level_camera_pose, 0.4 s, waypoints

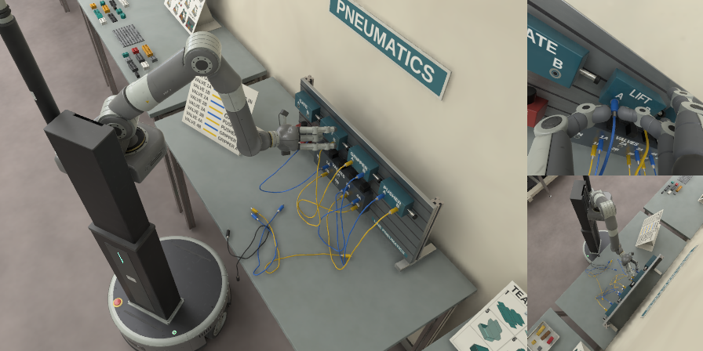R 173 1236 1245, 90 23 37, 43 -50 -75, 9, tips 0 -18 158, 30 95 176, 0 14 161, -30 95 177. Base. Camera 1515, -2 76 64, 100 2 0
R543809561590523537543450425009t500500500i500500500m500500500r500500500 B500500500

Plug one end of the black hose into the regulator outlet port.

R529804555590529534544451425034t500488501i500525484m500514500r500524485
